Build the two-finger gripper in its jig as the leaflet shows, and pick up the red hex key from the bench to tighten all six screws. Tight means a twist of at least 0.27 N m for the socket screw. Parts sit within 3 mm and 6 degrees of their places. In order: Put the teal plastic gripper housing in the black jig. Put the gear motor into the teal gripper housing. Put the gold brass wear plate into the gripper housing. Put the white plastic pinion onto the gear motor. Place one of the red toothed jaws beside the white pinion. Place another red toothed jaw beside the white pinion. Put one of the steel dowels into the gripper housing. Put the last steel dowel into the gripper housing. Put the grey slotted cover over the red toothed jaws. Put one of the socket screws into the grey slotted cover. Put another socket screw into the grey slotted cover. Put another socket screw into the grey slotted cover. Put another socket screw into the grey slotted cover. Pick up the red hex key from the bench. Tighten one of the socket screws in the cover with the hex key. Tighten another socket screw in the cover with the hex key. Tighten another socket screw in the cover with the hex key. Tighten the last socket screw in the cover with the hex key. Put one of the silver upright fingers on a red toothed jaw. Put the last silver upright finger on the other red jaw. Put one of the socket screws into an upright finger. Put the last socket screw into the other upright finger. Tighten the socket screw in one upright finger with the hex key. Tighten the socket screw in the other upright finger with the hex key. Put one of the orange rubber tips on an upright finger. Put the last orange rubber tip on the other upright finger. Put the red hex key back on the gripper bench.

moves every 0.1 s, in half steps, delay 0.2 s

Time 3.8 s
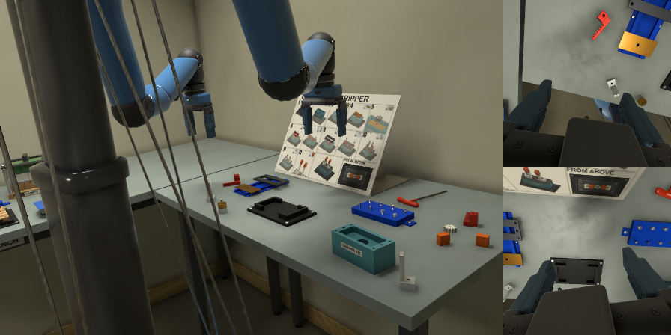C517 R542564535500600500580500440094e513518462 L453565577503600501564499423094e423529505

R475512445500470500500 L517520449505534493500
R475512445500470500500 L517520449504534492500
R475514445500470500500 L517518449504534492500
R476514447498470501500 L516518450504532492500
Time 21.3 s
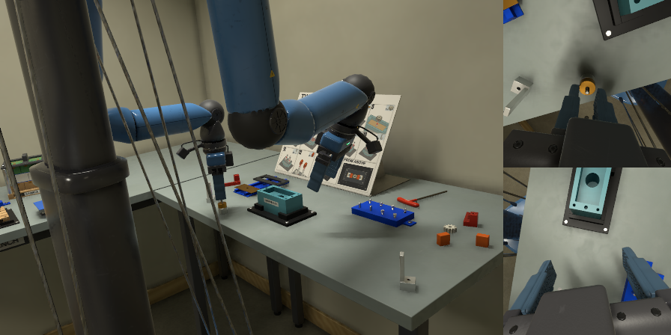C517 R533583494466592521553500585093e499530422 L468600528500600501511501401023e403528483

L502510499
hold
L500502500
hold
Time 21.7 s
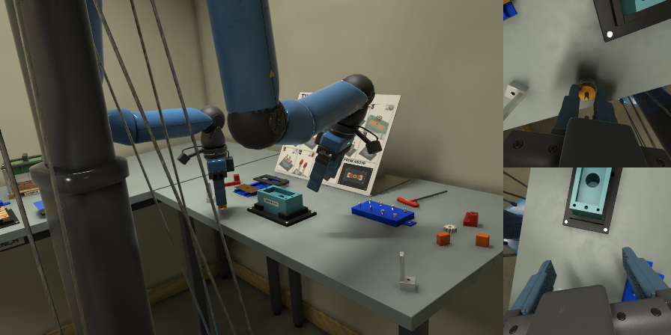C517 R533583494466592521553500585093e499530422 L468603528500600501511501401023e404528483

hold
L500498500500500500477
hold
hold
L500500500
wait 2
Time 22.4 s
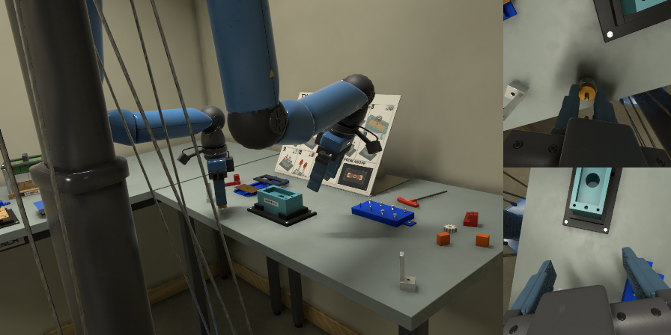C517 R533583494466592521553500585093e499530422 L468603528500600501511501401017e404528483

hold
hold
L500488500
L503474500
L506458498
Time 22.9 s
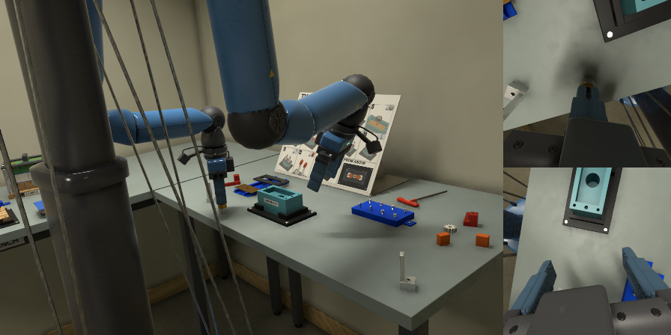C517 R533583494466592521553500585093e499530422 L468603528500600500511500401005e404528483

L510446497
L522446495500496500500
L536450493500488500500
L552464488497478500500
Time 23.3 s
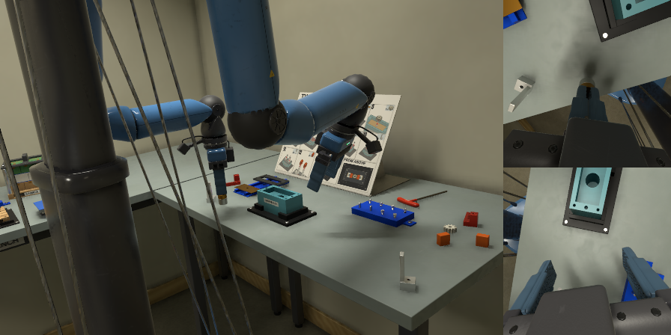C517 R533583494466592521553500585093e499530422 L469594528500600501511501401005e403528483

L567478483497470500500
L576488481500468500500
L580492480500466500500
L579494479499466498500
